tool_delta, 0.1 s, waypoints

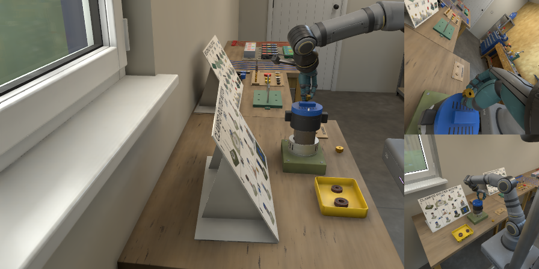R 317 368 1121, 0 100 0, 60 0 80, 19, tips 12 23 105, 17 55 105, 3 55 105. Base. Camera 575, 0 40 91, 100 1 0

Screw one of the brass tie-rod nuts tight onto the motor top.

R499500500500500421504t500498500i500502500m500501500 B500500500
